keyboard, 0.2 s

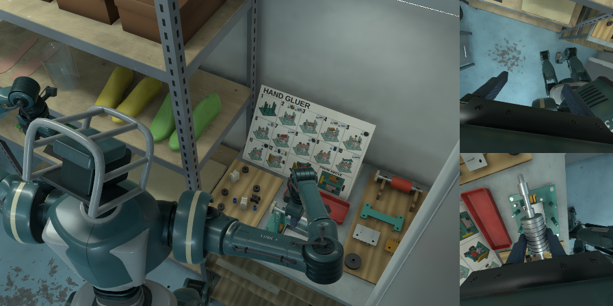R 180 1261 737, 0 100 1, -48 1 -88, 39. L -515 989 810, 0 100 0, 88 0 -47, 110. Base. Camera 1421, -2 79 62, 100 2 0

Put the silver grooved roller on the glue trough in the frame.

R> a1 f16 w2 x10
